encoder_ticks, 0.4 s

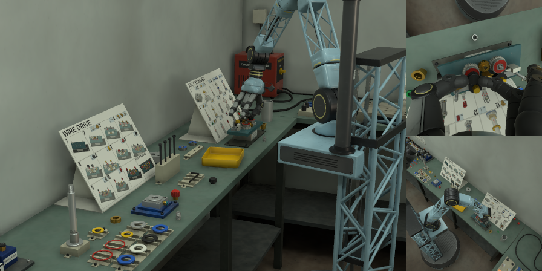R joints 35 25 7 116 10 45 -123, 563 -234 104, 1 19 -98, 5 98 19, 19, tips 0 -24 158, 30 116 164, 0 19 160, -30 119 162. Torso joints 480. Base. Camera -812 2098 809, 55 -78 -28, -82 -57 -1
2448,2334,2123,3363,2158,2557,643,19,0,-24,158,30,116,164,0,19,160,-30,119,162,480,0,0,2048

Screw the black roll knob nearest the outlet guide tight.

2377,2298,2032,3426,2272,2445,1053,4,0,-17,155,30,111,168,0,8,154,-30,112,167,480,0,0,2048
